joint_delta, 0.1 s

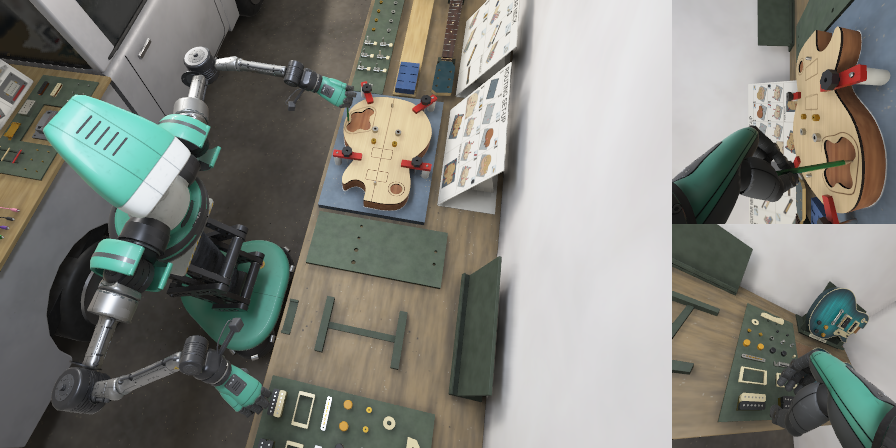R joints 116 92 -87 119 72 -86 51, 453 -416 207, 0 1 -100, 91 -42 -1, 28, tips 15 25 124, 21 68 125, 4 69 125, -12 69 122, -27 71 109. L joints 96 109 -84 115 73 -37 -33, 482 536 173, 46 55 -70, -82 57 -9, 0, tips 21 -36 125, 19 -44 120, 8 -37 62, -8 -32 94, -16 -30 74. Torso joints 230. Base. Camera 744 -434 1303, -16 40 -90, 97 22 -8

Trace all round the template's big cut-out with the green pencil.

R500500500500500500500501t500500501i499500500m500500500r500501500l500501500 L495506493506493510506500t499498500i501497501m496493503r499500498l497495504 B500500500
